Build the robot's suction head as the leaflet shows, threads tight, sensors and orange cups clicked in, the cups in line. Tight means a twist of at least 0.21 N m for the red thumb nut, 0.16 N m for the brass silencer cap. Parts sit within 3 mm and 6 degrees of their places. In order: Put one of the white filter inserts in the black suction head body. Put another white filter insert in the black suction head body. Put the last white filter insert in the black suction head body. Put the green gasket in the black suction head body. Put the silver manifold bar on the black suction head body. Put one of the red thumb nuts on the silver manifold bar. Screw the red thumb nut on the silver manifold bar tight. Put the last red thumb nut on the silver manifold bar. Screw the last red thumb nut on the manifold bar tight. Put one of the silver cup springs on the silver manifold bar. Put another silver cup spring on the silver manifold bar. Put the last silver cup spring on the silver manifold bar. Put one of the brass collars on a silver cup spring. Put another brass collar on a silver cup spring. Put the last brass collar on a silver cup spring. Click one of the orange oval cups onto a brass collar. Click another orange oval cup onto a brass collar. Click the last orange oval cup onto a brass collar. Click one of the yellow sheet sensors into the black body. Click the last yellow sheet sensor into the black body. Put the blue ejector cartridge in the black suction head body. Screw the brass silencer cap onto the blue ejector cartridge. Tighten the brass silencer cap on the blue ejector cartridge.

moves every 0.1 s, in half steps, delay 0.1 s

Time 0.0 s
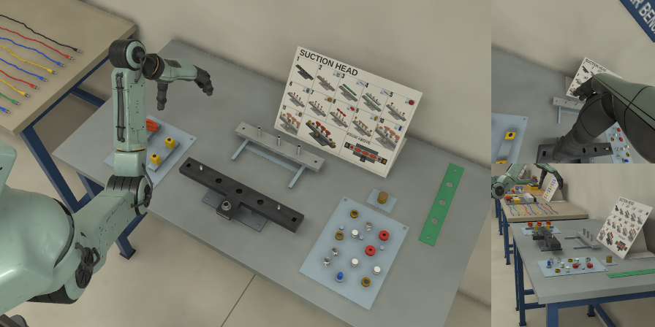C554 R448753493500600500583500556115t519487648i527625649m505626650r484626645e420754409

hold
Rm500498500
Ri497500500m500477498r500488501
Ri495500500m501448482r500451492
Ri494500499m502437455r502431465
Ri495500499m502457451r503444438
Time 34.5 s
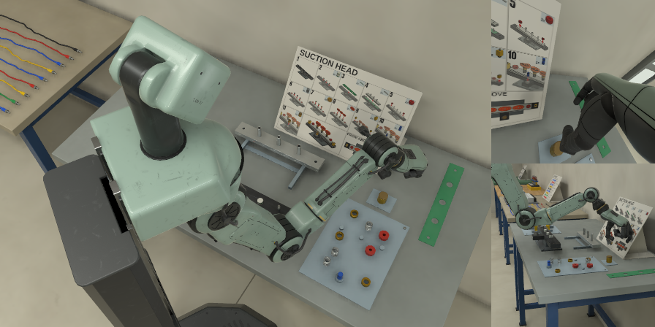C554 R610805457501599514597496524032t521521632i521593637m508553590r487548580e514779392

R563516484506536501500i501497493
R561518484506536499500t501504497i500499501m500500499
R561520484506538499500t500505499i500497501m500500497r500500498
R561520484506538499500t500499501i500500499m499500500r499500500
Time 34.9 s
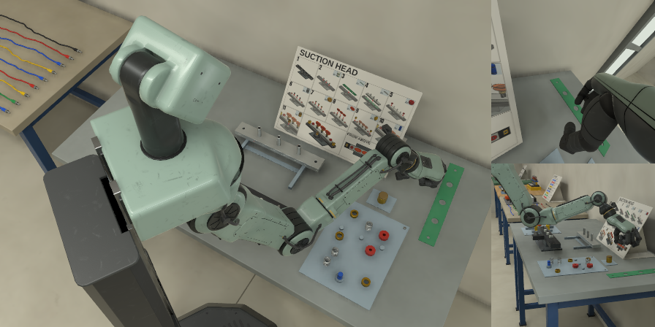C554 R622809455504598517600497499028t522525628i521591634m508553589r487548580e519776394

R561522484506538499500t499499502i500498497m500500501r500500499
R558526486506538499500t500498500i500502498r500500501
R554528485508536501500t500499500i500501500
R550532487506534501500t500502500i500498500m500500499r500500499
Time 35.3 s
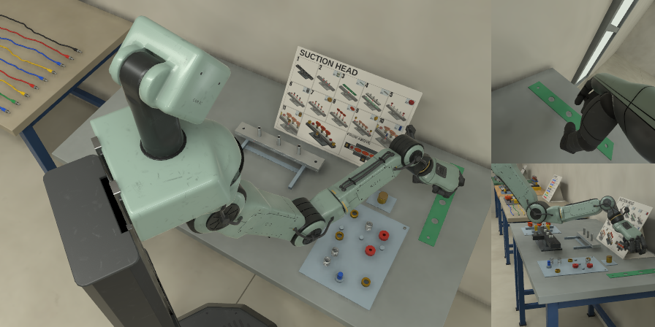C554 R636814451508597521596498471028t522524629i522590632m508553589r486548579e527771398

R544532488504532499500t500499500i500499499m500500501r500500501
R533528492504524499500m500500501r500500501
R521522495502516498500r500500501
R510512497i500500499
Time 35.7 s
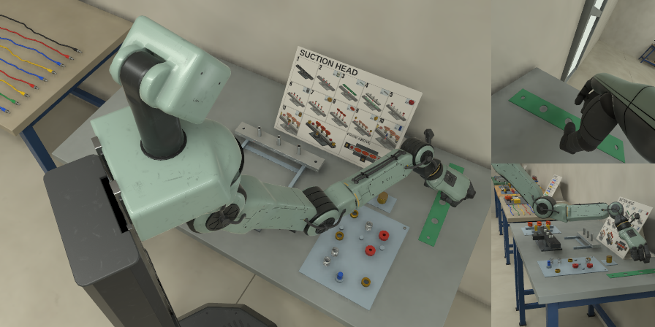C554 R645821449512597523588500452028t522523629i522589631m508553590r486548580e535764402

R502504498500502500500
hold
hold
R500520502
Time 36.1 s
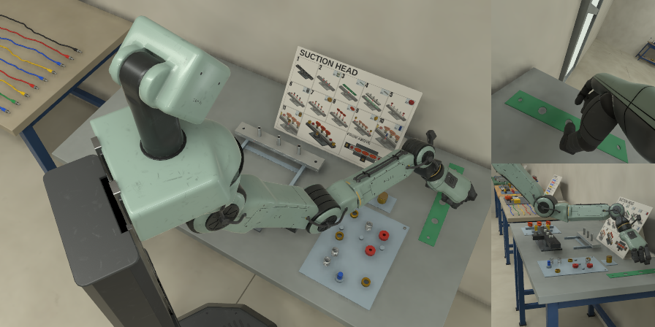C554 R645822449513597523587500450028t522523629i522589630m508553590r486548580e536763403

R502540502
R502546500
R500540500
R498534500
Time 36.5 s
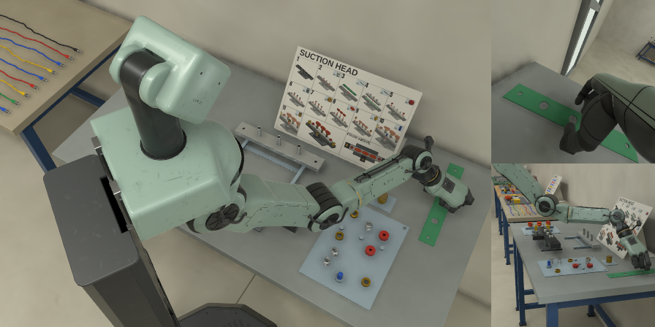C554 R646830449512597522587500450028t522523629i522589630m508553590r486548580e537762403

R498524500
R500512500
hold
hold
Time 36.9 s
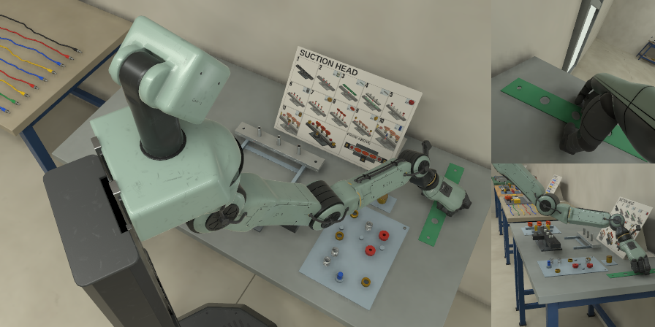C554 R646834449513597523587500450028t522523629i522589630m508553590r486548580e538761404

Rt500501500i500499500
Rt501504500i501495500
hold
Rt500505500i500495500
Rt500504499i500497499m500500499r500500499
Rt501512497i502489496m500500496r500500497
Rt501520493i503481492r500500496
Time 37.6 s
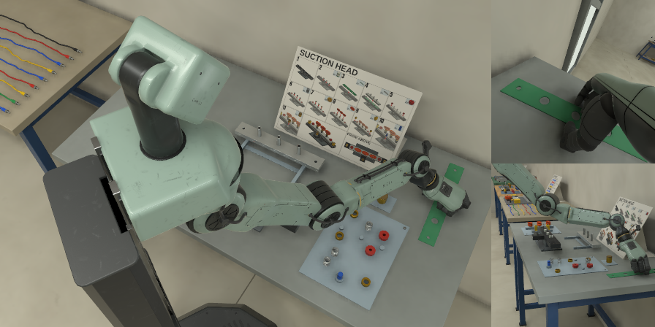C554 R646834449513597522587500450025t522525629i522586631m508553589r486548579e538761404

Rt502522493i504479491m500500496r500500496
Rt502523492i504478491m500500496r500500497
Rm500500496r500500497
Rm500500496r500501497
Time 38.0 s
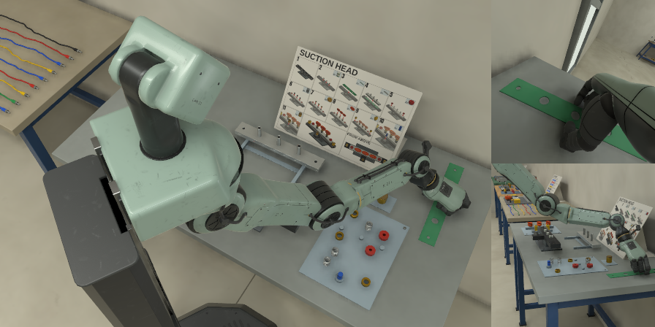C554 R646834449513597523587500450025t523525629i523586631m508553583r486548574e538761404

R500498500m500500496r500501497
R500480500m500500496r500501497
R500456500
R500440502m500501497r500501497
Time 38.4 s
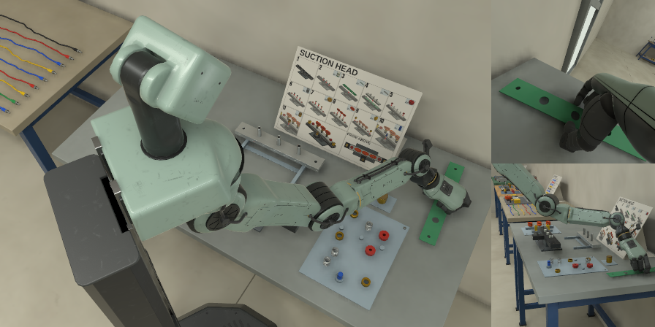C554 R646829449513597522587500450025t523525630i523586631m508553578r486550570e537762403

R500436500
R502444500
R502460500r500501499
R502478500
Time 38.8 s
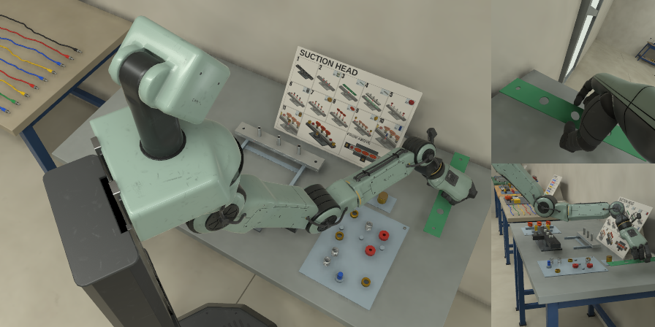C554 R646818449513597523587500450025t523525630i523586631m508554576r486551568e536763403

R500492500
hold
hold
hold
B493500500
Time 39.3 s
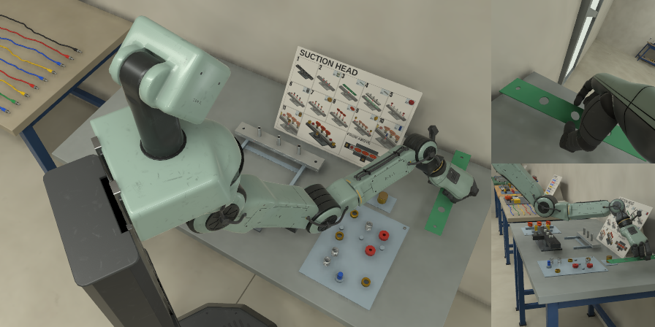C554 R646817449513597522587500450025t523525630i523586631m508554576r486551567e536763403

B480500500
B467500500
B457500500
B451500501
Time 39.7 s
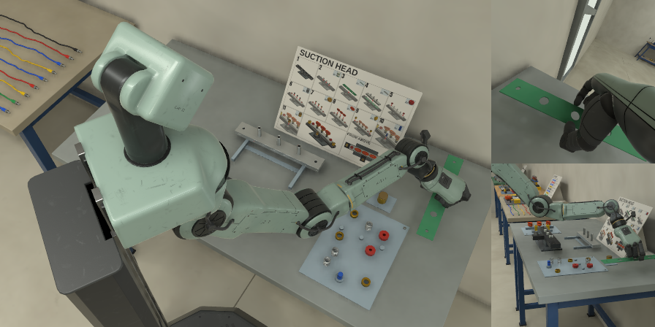C554 R637817445512597522587500450025t523525630i523586631m508554576r486551567e529763399

B450500501
B453500500
B460500500
B471500500
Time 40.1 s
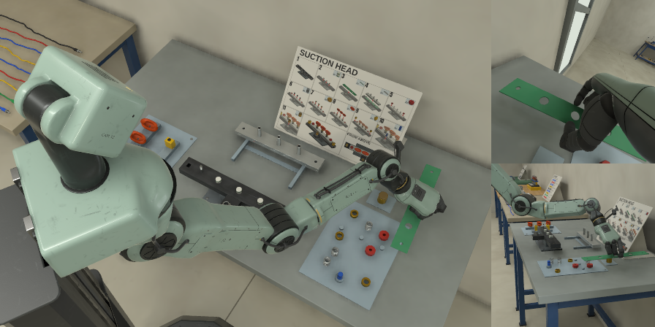C554 R615816434513597523587500450025t523525630i523586631m508554576r486551567e506763388

B484500500
hold
hold
hold
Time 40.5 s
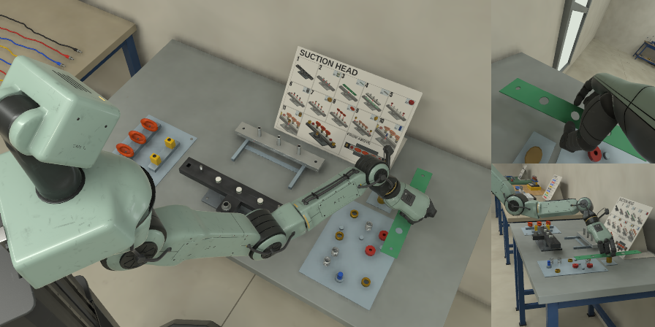C554 R612817432513597522587500450025t523525630i523586631m508554576r486551567e503763386

hold
hold
hold
hold
